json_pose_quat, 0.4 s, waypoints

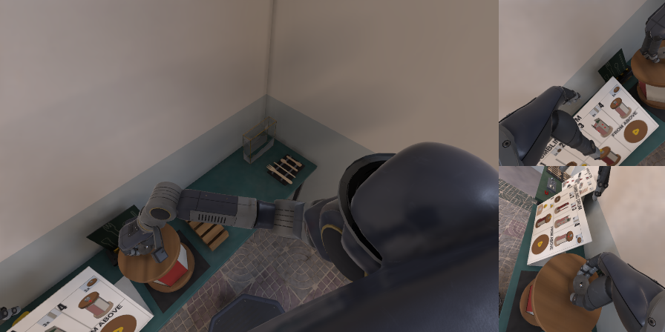R 413 99 261, 4 0 -100, 31 95 1, 35, tips 16 21 126, 22 72 127, 4 72 128, -10 40 66, -21 39 60. L 341 360 344, 0 0 -100, -100 -1 0, 96, tips 15 12 123, 21 -106 124, 4 -106 125, -13 -107 122, -28 -104 102. Base. Camera 95 -41 887, 50 -34 -79, -56 -83 0
{"right": {"position": [0.413, 0.099, 0.261], "rotation": [0.019, 0.157, 0.987, 0.003], "gripper": 0.035, "thumb": [0.016, 0.021, 0.126], "index": [0.022, 0.072, 0.127], "middle": [0.004, 0.072, 0.128], "ring": [-0.010, 0.040, 0.066], "little": [-0.021, 0.039, 0.060]}, "left": {"position": [0.341, 0.360, 0.344], "rotation": [0.001, 0.710, -0.705, 0.001], "gripper": 0.096, "thumb": [0.015, 0.012, 0.123], "index": [0.021, -0.106, 0.124], "middle": [0.004, -0.106, 0.125], "ring": [-0.013, -0.107, 0.122], "little": [-0.028, -0.104, 0.102]}, "base": [0.000, 0.000, 0.000]}

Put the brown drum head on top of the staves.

{"right": {"position": [0.413, 0.100, 0.252], "gripper": 0.020, "thumb": [0.017, 0.045, 0.120], "index": [0.021, 0.060, 0.124], "middle": [0.004, 0.058, 0.124], "little": [-0.021, 0.039, 0.059]}}
